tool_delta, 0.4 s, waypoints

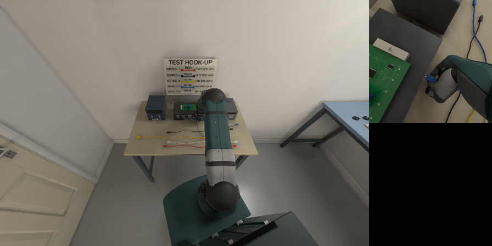R 93 809 730, -58 75 32, 77 63 -6, 0, tips 14 39 106, 20 48 108, 7 45 62. Base. Head -20 50. Camera 840, 0 76 65, 100 0 0

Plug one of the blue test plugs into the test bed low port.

R508498494500501499501t500497500i500502502m500500501 B500500500
